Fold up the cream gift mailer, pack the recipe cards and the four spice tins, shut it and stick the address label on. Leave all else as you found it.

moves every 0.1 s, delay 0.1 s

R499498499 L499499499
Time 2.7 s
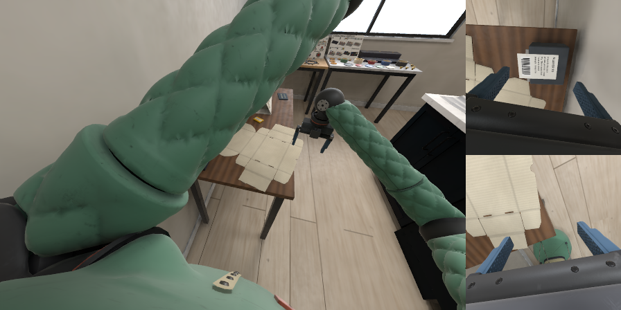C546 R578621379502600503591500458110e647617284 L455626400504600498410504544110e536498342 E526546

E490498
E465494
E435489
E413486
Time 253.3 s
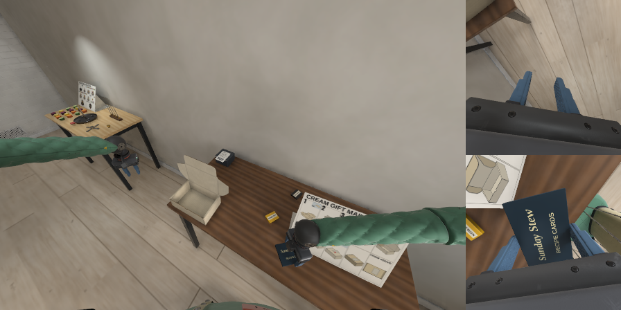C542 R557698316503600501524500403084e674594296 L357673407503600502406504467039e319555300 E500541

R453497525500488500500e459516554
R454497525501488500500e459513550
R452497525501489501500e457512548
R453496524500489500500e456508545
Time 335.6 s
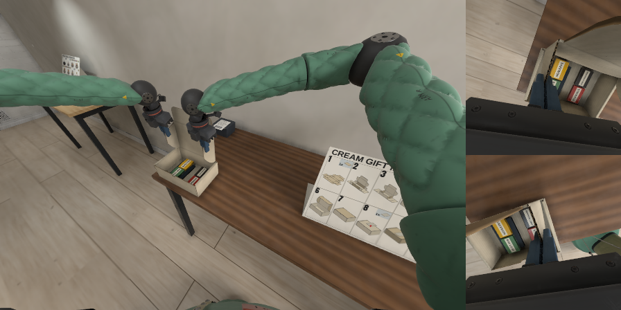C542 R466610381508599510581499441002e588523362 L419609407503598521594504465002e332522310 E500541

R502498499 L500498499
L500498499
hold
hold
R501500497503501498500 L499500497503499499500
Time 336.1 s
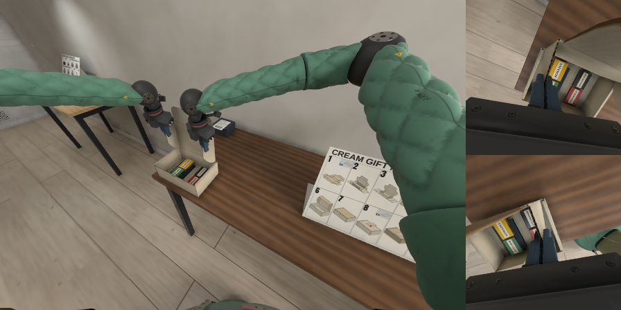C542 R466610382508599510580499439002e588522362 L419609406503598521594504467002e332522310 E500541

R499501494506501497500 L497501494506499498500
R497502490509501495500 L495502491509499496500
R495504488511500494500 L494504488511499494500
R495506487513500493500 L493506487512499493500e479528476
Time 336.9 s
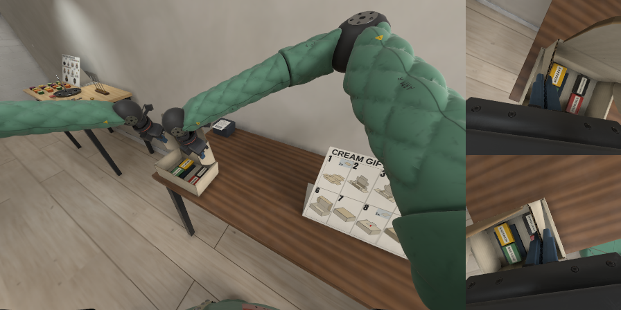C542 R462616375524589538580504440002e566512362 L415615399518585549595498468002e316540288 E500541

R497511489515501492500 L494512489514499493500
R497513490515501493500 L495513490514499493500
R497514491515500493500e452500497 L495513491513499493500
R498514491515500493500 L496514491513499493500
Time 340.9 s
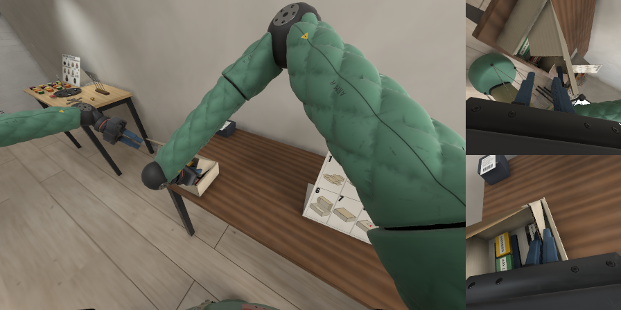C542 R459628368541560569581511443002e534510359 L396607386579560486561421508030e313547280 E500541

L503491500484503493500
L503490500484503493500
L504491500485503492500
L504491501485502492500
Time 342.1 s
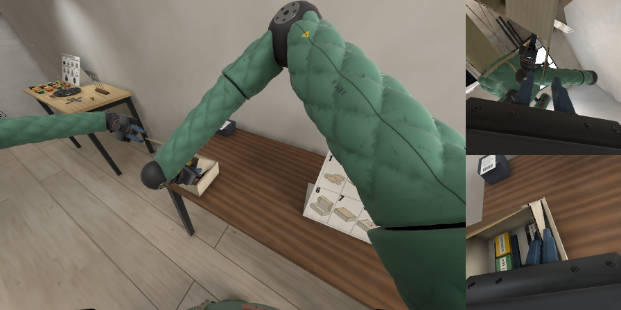C542 R459628368541560569581511443002e534510359 L403599387586508450539428557030e322550302 E500541

L503497498496501498500
hold
hold
hold
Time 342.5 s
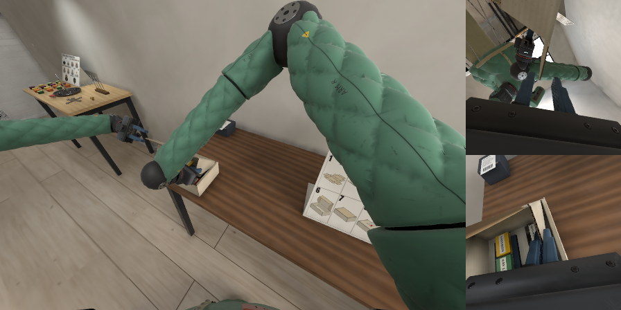C542 R459628368541560569581511443002e534510359 L404598387586503449538430560030e323551302 E500541

L508498492500499500494
L515498485500498500500
L517498484
L515498489
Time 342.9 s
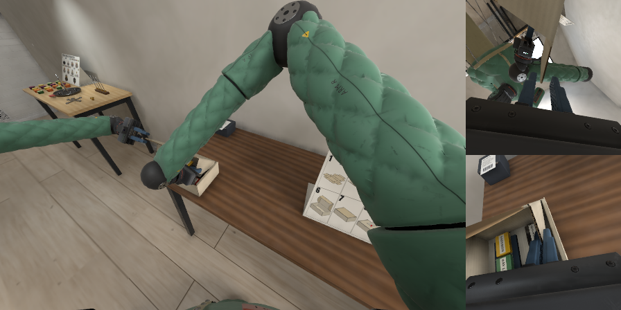C542 R459628368541560569581510443002e534510359 L408598383587503451537430561024e321551299 E500541

L511498493e503501506
L507499496e504499507
hold
hold
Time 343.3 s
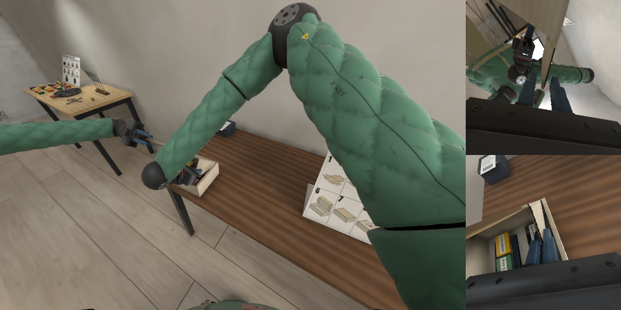C542 R459628368541559569582510443002e534510359 L411598381587503451537430561024e321550299 E500541

hold
L501498499501500500476
hold
hold
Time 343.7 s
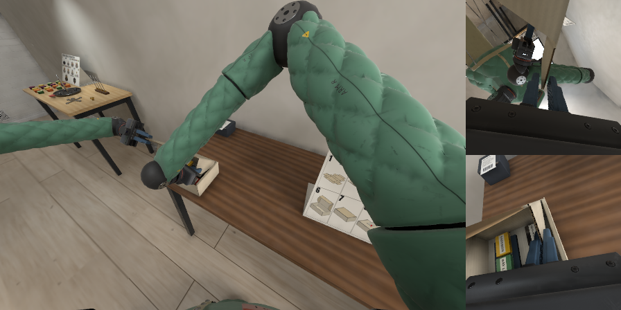C542 R459628368541560569581510443002e534510359 L411598381587503451537429560002e321550299 E500541

hold
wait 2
R501498499500501500532
hold
hold
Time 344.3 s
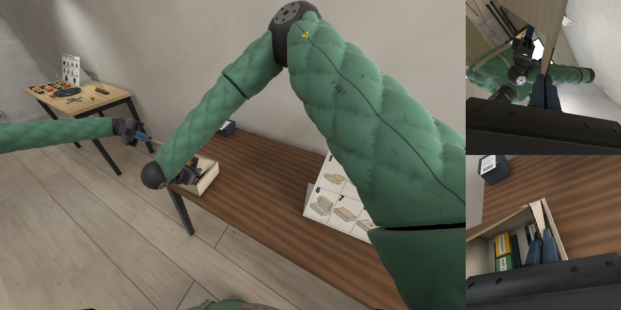C542 R459628368541560569581510442006e534510359 L411598381587503450537429560002e321550299 E500541

L501498498499499500500
hold
hold
R498495494500500500483
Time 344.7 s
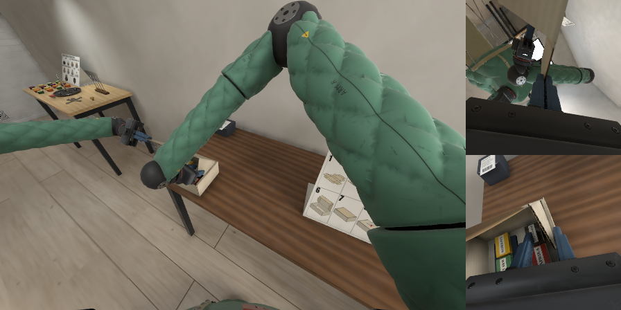C542 R459628368541560569581510442034e534510359 L411598381587503451537429561002e321550299 E500541

R494488486
R486481477499499501500
R478477469497498502516
R471479468493497502511
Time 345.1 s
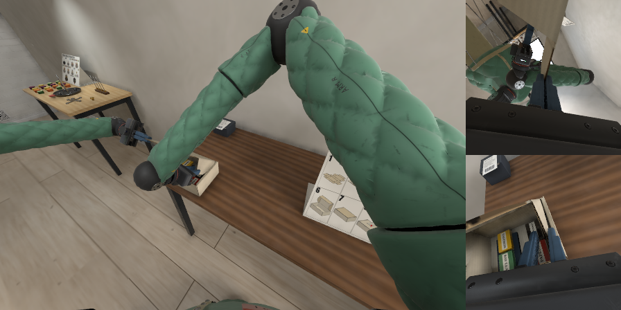C542 R455622361540561568582510443017e531507357 L411598381587503451537429561002e321550299 E500541

R465484472489496503500
R462489482486495504483
R464493496484495505500
R466495507484494505491
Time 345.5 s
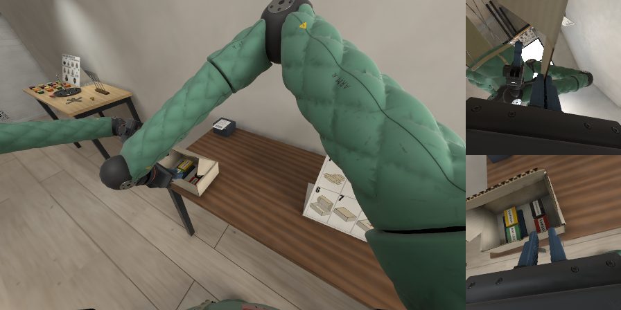C542 R439616352533574559585505447016e530510358 L411598381587503451537429561002e321550299 E500541

R467495511484494505500
R472496510486495505495
R479497508490496504500
R488498504494497503500
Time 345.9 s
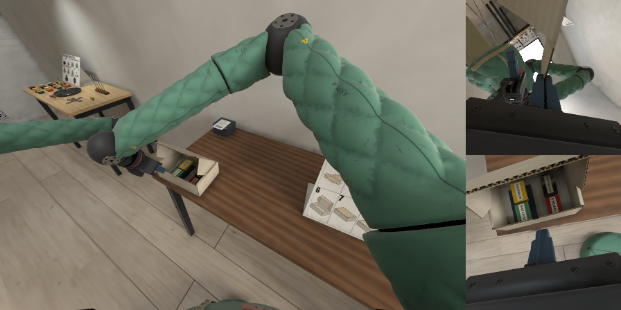C542 R426614356524587543588499453000e532517361 L411598381587503451537430561002e321550299 E500541

hold
hold
hold
hold
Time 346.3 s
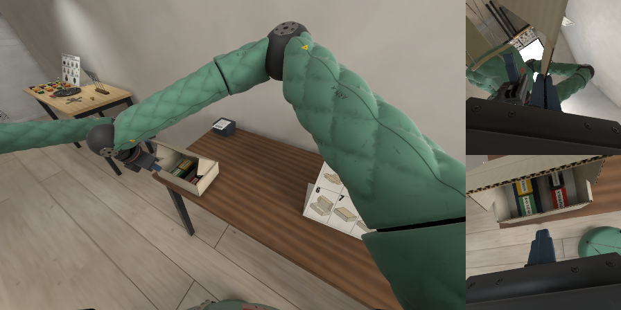C542 R424614356521589541589499455000e533518361 L411598381587503451537430561002e321550299 E500541

L501500499503500498500
L500502498507500496500
L499504496511500494500
L499505495513500493500
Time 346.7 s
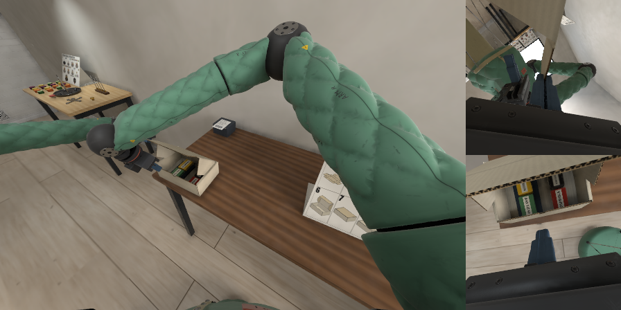C542 R424614356521589541589499455000e533518361 L411599381587504451534424555002e320552298 E500541

L499506495515500492500
L499507495516500491500
L499508495517500490500e502509504
L500506496517500491500
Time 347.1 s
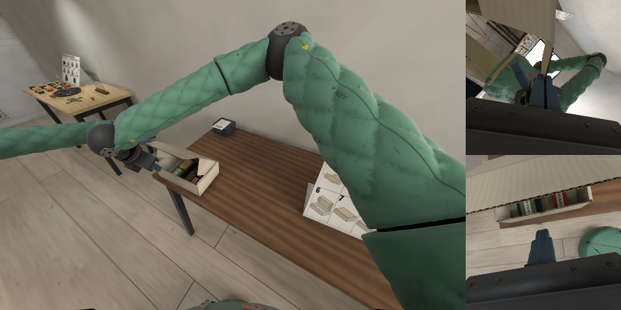C542 R424614356521589541589499455000e533518361 L410603379587504452524410537002e320555297 E500541

L500506496517500491500
L501507496518500491500
L501508497517500491500
L501508498517500490500
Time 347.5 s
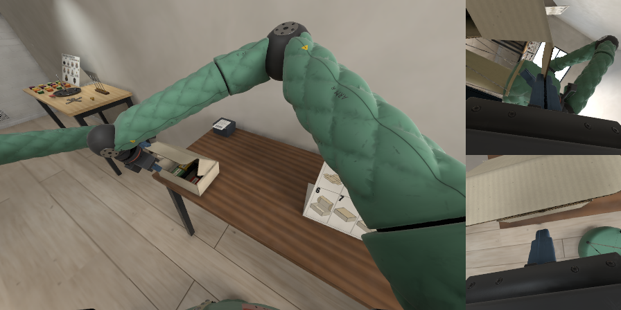C542 R424614356521589541589499455000e533518361 L410608378588505452512402513002e319559296 E500541

L501507499517500490500
L501507499517500491500e504508507
L501507499517500491500e504507507
L501507500517500491500
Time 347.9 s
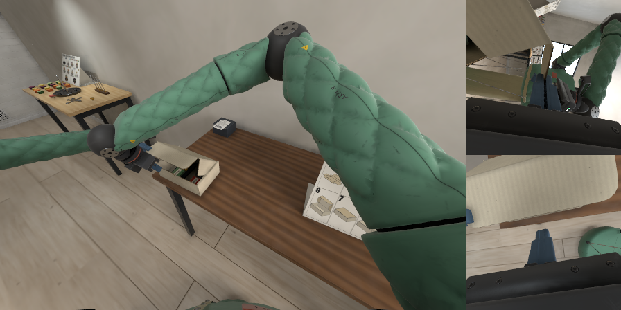C542 R424614356521589541589499455000e533518361 L410613378588504453499401489002e319562296 E500541

L501507501517500491500
L501506502517500491500
L502506502517500491500
R501499499 L503507502517500491500
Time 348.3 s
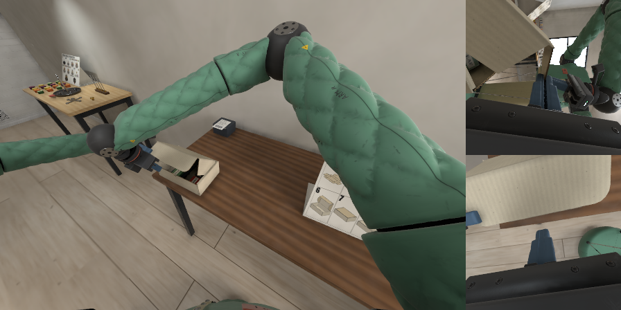C542 R424614356521589541589499455000e533518361 L411617380589504454486407465002e320565297 E500541

L503506502516499492500
L503505502515499492500e506508510
L503503502513500493500
L503502502510500495500
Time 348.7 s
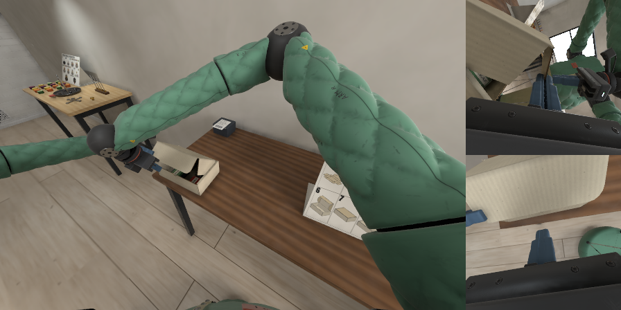C542 R424614356521589541589499455000e533518361 L412620382589503455476420445002e321568299 E500541

hold
hold
hold
R502500501499500500500 L501501499504500498500
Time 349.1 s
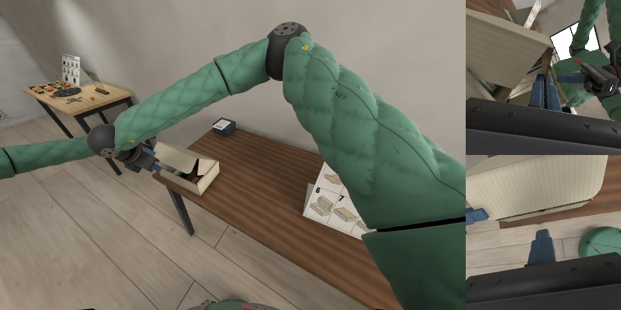C542 R424614356521589541589499455000e533518361 L412621383589503456473424441002e321568299 E500541

R503502503 L501503499507500497500
R504505506498500501500 L501505499509500496500
R505506508497500502500 L502506499510500495500
R506508511497500502500 L502507499511500494500
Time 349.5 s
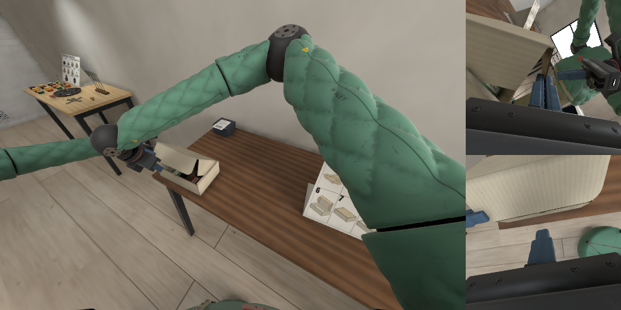C542 R425616359520590538589499455000e536521363 L412623384590503456470432434002e322570299 E500541

R507509511497500502500 L502507499511500494500
R507511512496500502500 L501507499511500494500
R507510512496501502500 L501506499511500495500
R506508509497500502500 L501505499509500496500
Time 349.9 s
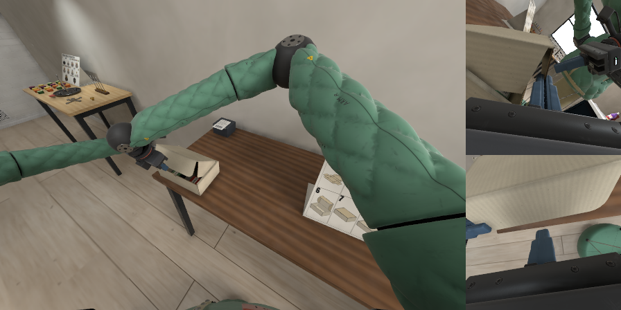C542 R427621364518593533589499455000e541526365 L413627384590502456464445424002e322573299 E500541

R505505506498500502500 L501502499507500497500
R503502503 L501500499504500498500
Le505501508
hold
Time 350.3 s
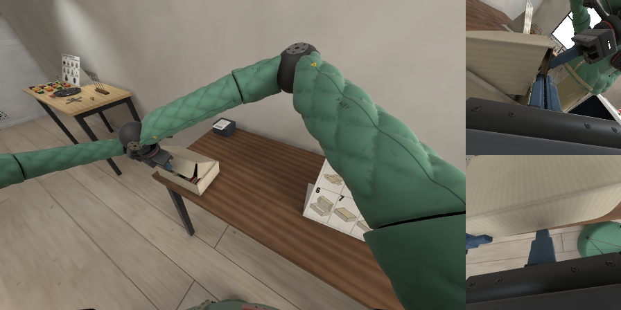C542 R429623367516594531589499454000e543528365 L413628384590502456462453420002e322574299 E500541

hold
hold
R503499503
R504501506
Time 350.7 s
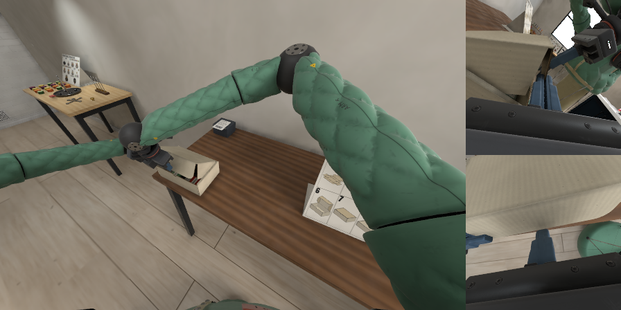C542 R429624367516594531589500455000e543528366 L413629384590502456462453420002e322574300 E500541

R504502506
R504501504
R503500502
hold
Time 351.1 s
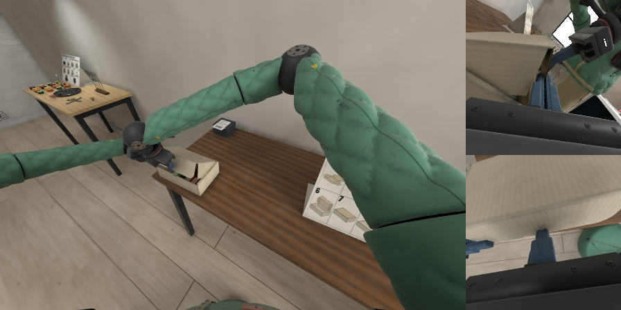C542 R430625369516594531589500455000e545529366 L413629385590502457463453420002e322574299 E500541

hold
hold
L500497497501501500514
L500497496501501500508
hold
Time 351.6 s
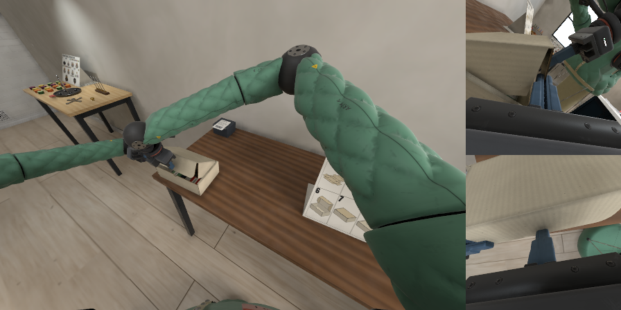C542 R430625369516594531589500455000e545529366 L413629384591501458463453420016e322574299 E500541

L499498500500501501492
L491498505
L483498511501500501500
L486493521505501503500
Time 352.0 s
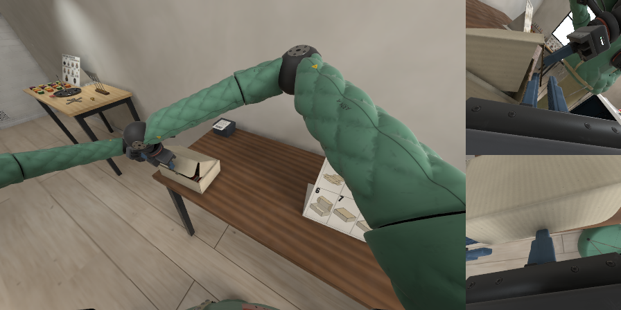C542 R430625370516594531589500455000e544529366 L410629386590502457463453420012e322574300 E500541

L496487530509501506500
L509483535511501508500e518492531
L518482534512501509495e519489532
L526483527512501509500e518491529
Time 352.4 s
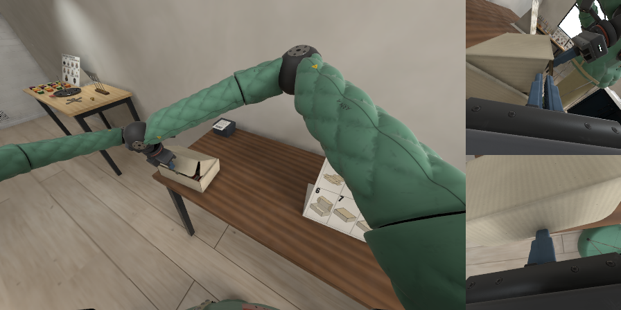C542 R430625370516594531589500455000e545529366 L409624399589516457465460415000e328570309 E500541

L532487515509501507500e515495522
L537491500505500504500e511498516
L537497488e507502510
L526504484
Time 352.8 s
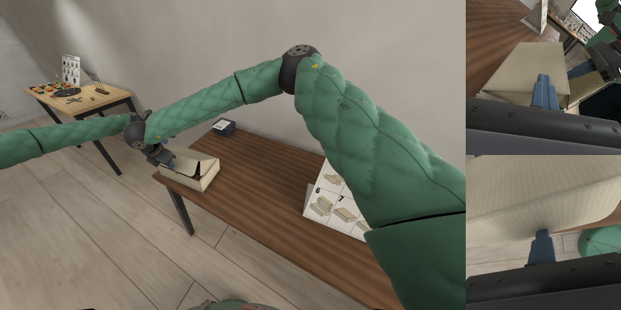C542 R430625369516594531589500455000e544529365 L422619404586528458467467411000e330567313 E500541

L512507487
L503505493
L501501497
hold
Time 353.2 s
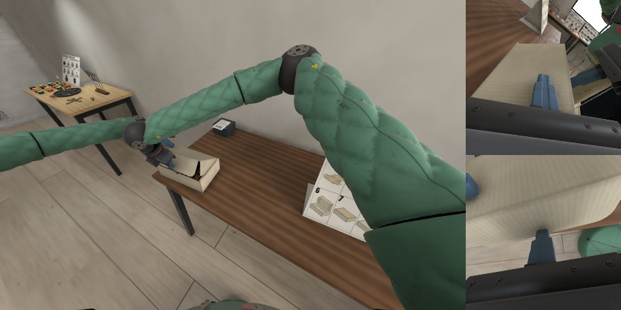C542 R430625369516594531589499455000e544529366 L427621401587528458468467411000e330568313 E500541

R502499500500500500500
hold
R500498500 L500501497
R500499500 L499503496
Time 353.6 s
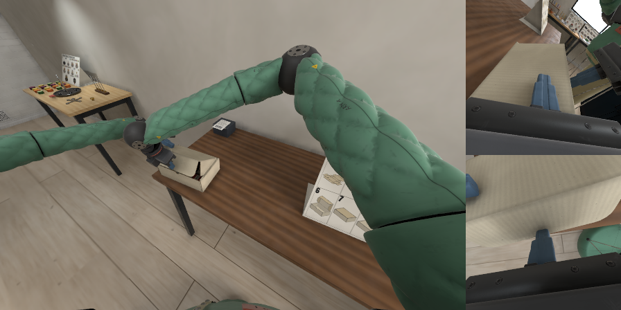C542 R430625369516594531589499455000e544529366 L427621400587528458468467411000e329568312 E500541

R501500502 L499503496
R502502504 L499502497
R503503505 L500501497
R504503506 L500501497
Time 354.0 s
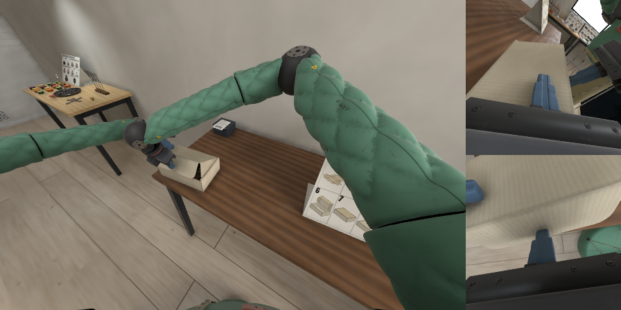C542 R430626371516594531589499455000e545530366 L427623400587528459468467411000e329569312 E500541

R505503506 L501500497
R505503506 L501500497
R504503505 L500500496
R504502504 L500500497
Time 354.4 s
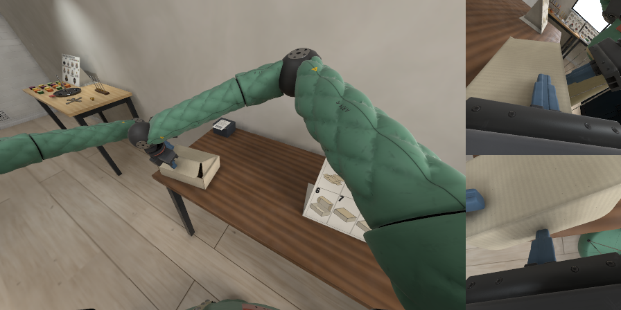C542 R431628373516594531589499455000e546531366 L427624399587528459468467411000e329569311 E500541

L501500498
R502499501
hold
hold
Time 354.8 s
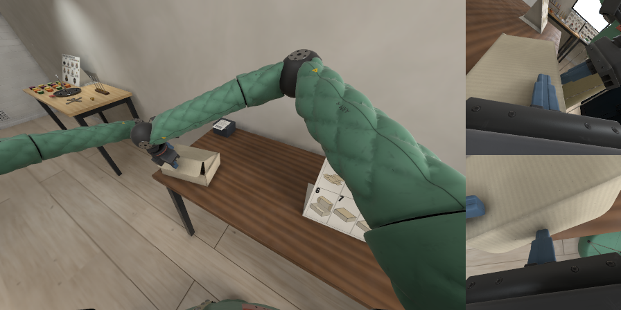C542 R432628374516594531589499455000e546531366 L427624399587528458468467411000e329569311 E500541

L504491504500501501514
L508484510499502503523
L515488514497503509500
L521498516494504513533e528491537
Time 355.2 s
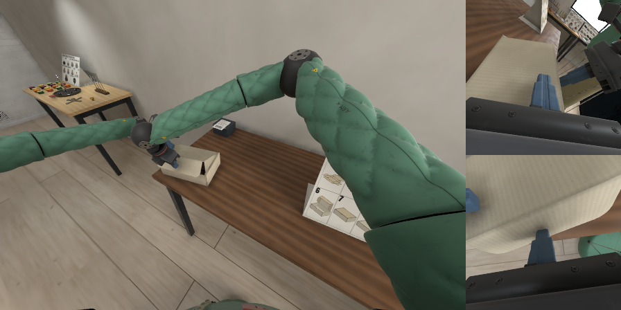C542 R432628374517594531589499455000e546531366 L429621402585530456467465412019e332567316 E500541

L523503516493505515500
L523504516493506516518
L523504515494506515500
L523504514494505515519
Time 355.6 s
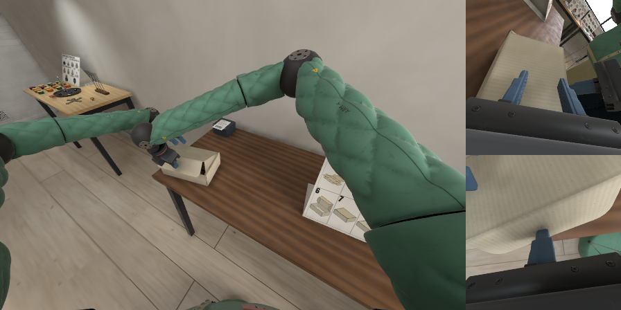C542 R432628374516594531589499455000e546531366 L437623409573542446470449420059e345562331 E500541

L522503514494505515500
L521506514493506515511e545495537
Re496505500 L518515511494505514500e544500534
L513524506496503511500e535508525
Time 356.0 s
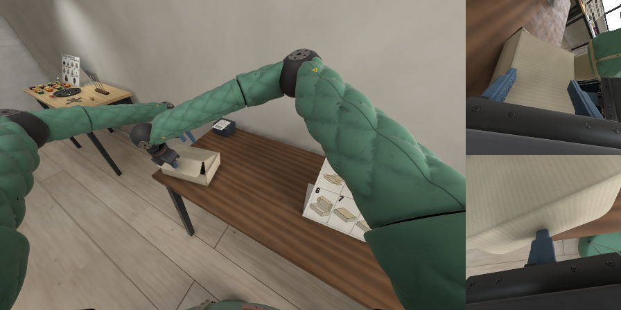C542 R432627374516594531589499455000e545530366 L446624415558551436477435428090e360557344 E500541

L506523500498502505500
L502519496
L500510497
hold
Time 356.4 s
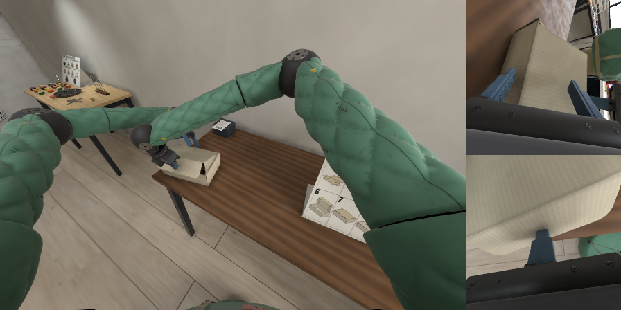C542 R431629374517594531589499454000e545531366 L448636415553552433479431430090e364563346 E500541

hold
hold
L501498499500500501500
hold
